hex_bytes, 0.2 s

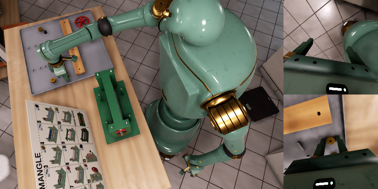R -393 886 515, 0 100 0, 38 0 -92, 37. L 311 1342 102, -1 100 -1, -35 1 94, 110. Base. Camera 1765, 1 91 42, 100 -1 0

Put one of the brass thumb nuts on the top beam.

7FC7FF806800800800FFF800800800800800800000800800800
